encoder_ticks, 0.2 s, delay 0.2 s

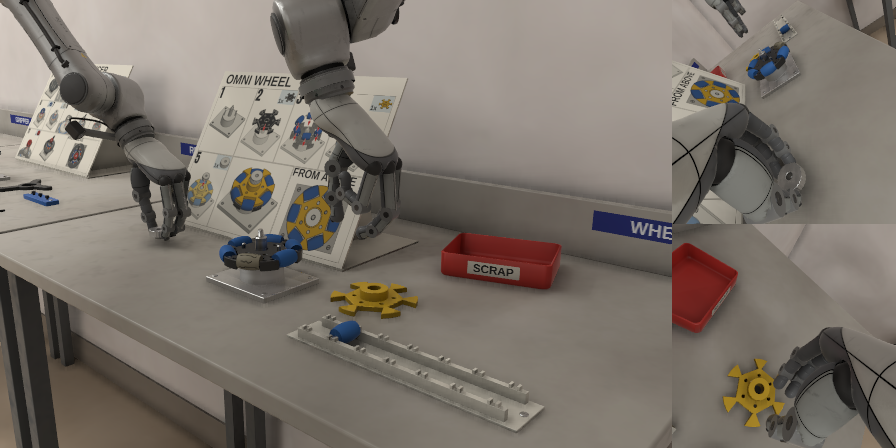R joints 88 23 -87 81 -103 90 -44, 574 40 908, -13 24 -96, 49 -83 -27, 28, tips 15 30 134, 25 75 135, 7 74 135, -11 43 71. L joints 68 99 -118 131 80 -5 -20, 397 400 824, 0 0 -100, -54 84 0, 21, tips 15 -31 134, 26 -71 135, 7 -67 135, -11 -46 60. Torso joints 730. Camera 243 -661 1114, 39 88 -26, 91 -40 0
3054,2311,1057,2974,872,3076,1552,28,15,30,134,25,75,135,7,74,135,-11,43,71,2821,3170,704,3533,2956,1986,1816,21,15,-31,134,26,-71,135,7,-67,135,-11,-46,60,730

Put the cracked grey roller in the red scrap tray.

2987,2311,1130,3043,952,3066,1959,32,15,27,134,26,75,135,7,75,136,-11,43,71,2821,3170,703,3533,2958,1986,1814,6,12,-58,125,23,-50,127,7,-61,132,-11,-46,60,730
